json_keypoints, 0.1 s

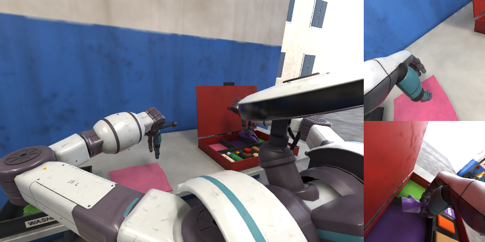R 861 -631 940, 0 -16 -99, 0 -99 16, 3, tips 17 41 153, 30 62 154, 6 66 155. L 785 115 932, 0 -4 -100, -100 6 0, 65, tips 21 -15 154, 30 -101 155, 6 -100 155. Base. Camera -59 343 1361, 87 -40 -28, -41 -91 2
{"right": {"points": [860.0, -612.2, 1058.5, 860.5, -619.6, 938.2, 860.6, -642.1, 941.7], "thumb": [16.9, 40.8, 153.2], "index": [29.8, 62.4, 153.7], "middle": [6.3, 65.6, 154.8]}, "left": {"points": [785.4, 119.0, 1052.1, 742.7, 117.3, 932.1, 827.9, 112.2, 932.2], "thumb": [21.1, -14.8, 153.5], "index": [29.9, -100.6, 154.8], "middle": [5.8, -100.5, 154.7]}, "base": [0.0, 0.0, 0.000]}

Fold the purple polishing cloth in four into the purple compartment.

{"right": {"points": [860.4, -595.4, 1047.6, 860.7, -603.8, 927.4, 860.8, -623.5, 930.5], "thumb": [23.1, 57.4, 148.6], "index": [29.4, 55.5, 150.9], "middle": [6.4, 59.7, 152.1]}, "left": {"points": [785.4, 118.8, 1052.1, 742.5, 117.2, 932.2, 827.6, 112.1, 932.1], "thumb": [21.2, -14.2, 153.4], "index": [30.0, -101.1, 154.9], "middle": [5.8, -100.6, 154.7]}, "base": [-0.1, 0.1, 0.000]}
